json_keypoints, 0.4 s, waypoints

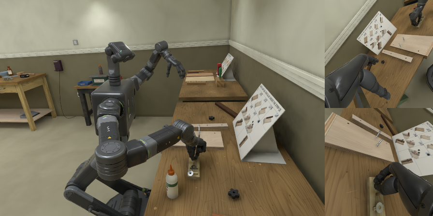R 414 -247 894, 1 -2 -100, 59 80 -1, 0, tips 15 37 124, 24 51 126, 7 54 126, -10 40 63, -22 39 58. L 348 299 1165, 0 0 -100, -82 57 0, 96, tips 15 12 123, 21 -106 124, 4 -106 125, -13 -107 122, -28 -104 102. Base. Camera 334 -1044 1466, -6 93 -37, 100 4 -7
{"right": {"points": [412.9, -245.6, 1014.3, 408.2, -255.5, 894.4, 420.0, -239.4, 894.2], "thumb": [14.9, 37.5, 124.4], "index": [23.7, 50.7, 125.7], "middle": [6.6, 53.6, 125.8], "ring": [-10.3, 40.0, 63.5], "little": [-21.7, 39.3, 57.7]}, "left": {"points": [347.5, 299.3, 1284.5, 300.2, 332.0, 1164.3, 395.7, 266.1, 1164.8], "thumb": [15.0, 12.0, 123.1], "index": [21.1, -105.7, 124.2], "middle": [4.0, -106.2, 125.3], "ring": [-12.5, -106.9, 121.5], "little": [-28.1, -104.4, 102.2]}, "base": [0.0, 0.0, 0.000]}

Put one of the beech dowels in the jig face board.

{"right": {"points": [413.0, -245.7, 1041.5, 408.3, -255.6, 921.6, 420.2, -239.6, 921.5], "thumb": [15.0, 40.4, 123.6], "index": [23.2, 49.2, 125.2], "middle": [6.5, 52.1, 125.0], "ring": [-10.4, 40.1, 63.0], "little": [-20.6, 39.3, 58.0]}, "left": {"points": [347.7, 299.2, 1284.5, 300.4, 332.0, 1164.2, 395.9, 266.1, 1164.8]}}
